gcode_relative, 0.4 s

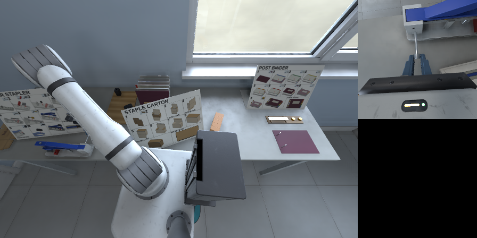R 505 -233 55, -3 49 -87, 100 6 1, 14. Base. Head -85 58. Camera -70 81 793, 5 -53 -85, -100 -9 0

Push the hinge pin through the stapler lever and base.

G91 G1 X0.2 Y2.8 Z-1.0 A0.0 B0.0 C0.5 S0.2
